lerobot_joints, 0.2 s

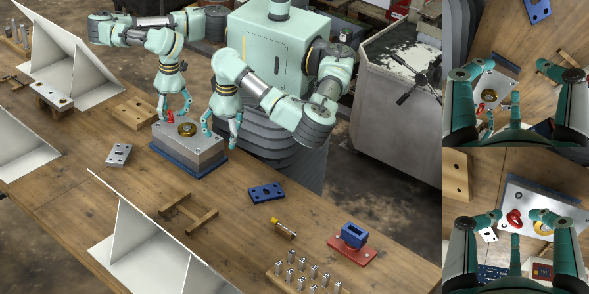R joints 95 45 -78 136 -120 122 162, 344 -180 127, 2 -1 -100, 35 94 0, 52, tips 0 -34 146, 29 17 146, -30 17 147. L joints 94 21 -72 118 -126 132 105, 383 53 166, 0 0 -100, 57 82 0, 79, tips 0 48 147, 41 -24 147, -41 -24 147. Torso joints 326. Camera 1532 830 1243, -64 -44 -63, -57 82 1
{"right_j1.pos": 94.9, "right_j2.pos": 44.8, "right_j3.pos": -78.2, "right_j4.pos": 136.5, "right_j5.pos": -120.0, "right_j6.pos": 121.8, "right_j7.pos": 161.5, "right_grip.pos": 37, "right_thumb_x.pos": 0.0, "right_thumb_y.pos": -33.9, "right_thumb_z.pos": 146.5, "right_index_x.pos": 29.2, "right_index_y.pos": 17.3, "right_index_z.pos": 146.4, "right_middle_x.pos": -29.7, "right_middle_y.pos": 16.8, "right_middle_z.pos": 146.7, "left_j1.pos": 94.5, "left_j2.pos": 21.2, "left_j3.pos": -72.4, "left_j4.pos": 117.7, "left_j5.pos": -125.9, "left_j6.pos": 132.4, "left_j7.pos": 105.3, "left_grip.pos": 56, "left_thumb_x.pos": 0.0, "left_thumb_y.pos": 47.7, "left_thumb_z.pos": 146.8, "left_index_x.pos": 41.1, "left_index_y.pos": -23.8, "left_index_z.pos": 146.8, "left_middle_x.pos": -41.5, "left_middle_y.pos": -23.8, "left_middle_z.pos": 146.7, "t1.pos": 326.3}

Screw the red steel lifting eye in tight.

{"right_j1.pos": 98.3, "right_j2.pos": 44.4, "right_j3.pos": -76.3, "right_j4.pos": 135.0, "right_j5.pos": -116.8, "right_j6.pos": 124.1, "right_j7.pos": 160.0, "right_grip.pos": 36, "right_thumb_x.pos": 0.0, "right_thumb_y.pos": -34.4, "right_thumb_z.pos": 146.2, "right_index_x.pos": 29.0, "right_index_y.pos": 17.3, "right_index_z.pos": 146.4, "right_middle_x.pos": -29.8, "right_middle_y.pos": 16.8, "right_middle_z.pos": 146.7, "left_j1.pos": 95.9, "left_j2.pos": 22.3, "left_j3.pos": -71.8, "left_j4.pos": 117.6, "left_j5.pos": -124.7, "left_j6.pos": 133.1, "left_j7.pos": 104.1, "left_grip.pos": 60, "left_thumb_x.pos": 0.0, "left_thumb_y.pos": 52.0, "left_thumb_z.pos": 146.8, "left_index_x.pos": 44.5, "left_index_y.pos": -25.8, "left_index_z.pos": 146.8, "left_middle_x.pos": -44.7, "left_middle_y.pos": -25.7, "left_middle_z.pos": 146.7, "t1.pos": 326.3}
